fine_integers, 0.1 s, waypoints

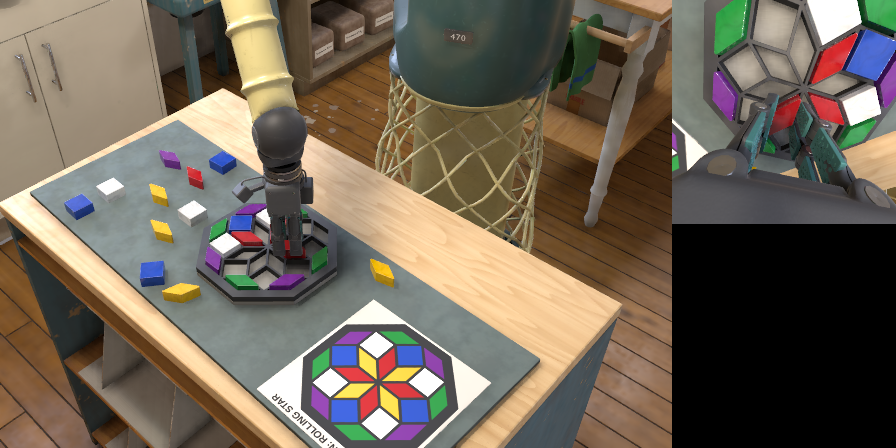R 726 -182 65, 0 1 -100, -95 -32 0, 26. Base. Camera 1649 229 987, -71 -25 -66, -32 95 -1
72648,-18160,6467,-25457,18327,67,2644,0,0,0

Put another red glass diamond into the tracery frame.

72568,-18138,5655,-25463,18336,78,1960,26,3,-3
